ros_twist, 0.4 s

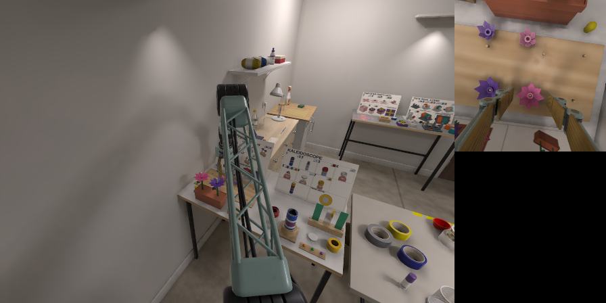R 589 -796 44, 0 0 -100, 100 0 0, 84. Base. Camera 26 133 884, 44 -74 -51, -86 -51 0

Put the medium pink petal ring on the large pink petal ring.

twist: {linear: {x: -0.001, y: 0.001, z: -0.004}, angular: {x: 0.01, y: 0.00, z: 0.00}}
gripper: {position: 0.058}
cmd_vel: {linear: {x: 0.000, y: 0.000}, angular: {z: 0.000}}
